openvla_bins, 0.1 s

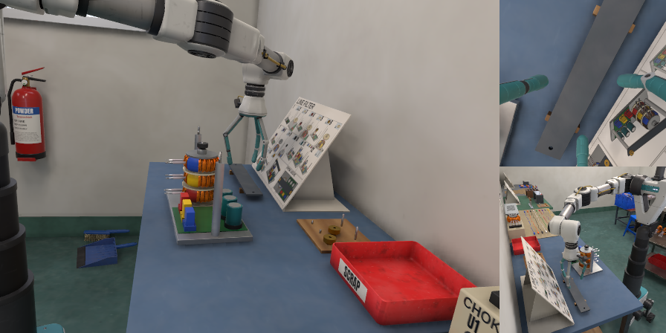R -6 -13 1160, -10 96 26, 99 6 16, 92, tips 0 -52 200, 46 26 200, -46 26 200. Base. Camera 373, 9 -96 -27

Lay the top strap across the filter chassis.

128 134 132 128 125 127 135 128 128 128 128 128 128 128 128 128 128 128 128
